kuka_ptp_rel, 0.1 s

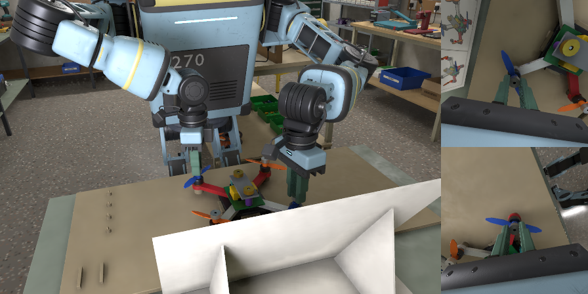R joints 122 24 -122 120 -94 61 -158, 369 -96 81, 0 0 -100, -95 31 0, 19. L joints 88 17 -73 77 67 -95 156, 550 86 81, 0 0 -100, -98 -18 0, 19. Torso joints 454. Base. Camera 1126 -220 525, -87 21 -45, 26 96 -4

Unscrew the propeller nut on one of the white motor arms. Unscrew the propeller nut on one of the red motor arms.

R: GRIP(9.6)
L: GRIP(10.4)
